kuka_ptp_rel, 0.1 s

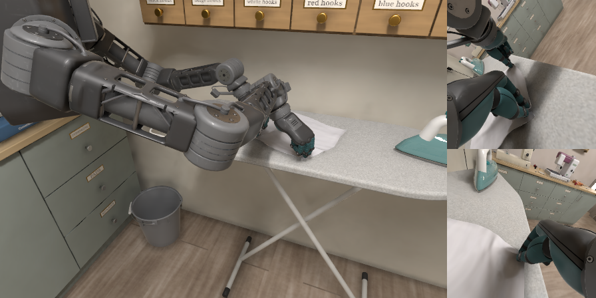R joints 65 33 -82 87 33 -92 128, 625 -200 899, 21 13 -97, 38 -92 -4, 0, tips 15 49 124, 15 63 125, 7 44 65, -10 42 57. L joints 37 12 -49 90 35 -69 -16, 551 -42 899, 16 10 -98, -46 89 1, 0, tips 15 -39 126, 23 -50 125, 6 -44 63, -10 -42 57. Torso joints 389. Base. Camera 187 -823 1407, 24 79 -56, 95 -32 -4

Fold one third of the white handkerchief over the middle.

R: PTP_REL {A1 0.20, A2 0.43, A3 0.32, A4 0.87, A5 0.21, A6 -0.63, A7 -0.11}
R: SET_middle({middle_x 0.0, middle_y 0.7, middle_z -1.1})
L: PTP_REL {A1 0.20, A2 -0.05, A3 0.08, A4 0.62, A5 -0.01, A6 -0.72, A7 0.38}
L: SET_thumb({thumb_x -0.3, thumb_y 2.6, thumb_z 1.5})
L: SET_index({index_x -0.6, index_y -2.2, index_z 1.4})
